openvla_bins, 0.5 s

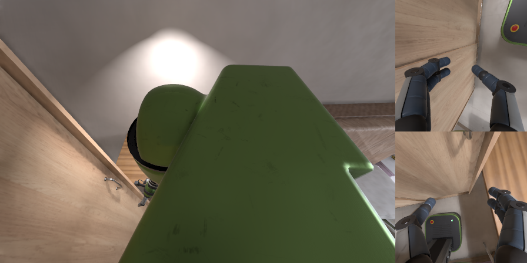R -307 352 792, -56 52 65, 7 -75 66, 99, tips 0 -58 146, 12 58 147, -12 58 147. L -239 906 568, -50 54 68, 86 38 34, 40, tips 0 29 146, 12 -28 147, -12 -28 147. Base. Head -86 49. Camera 1847, 0 -66 -75

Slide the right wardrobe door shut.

done
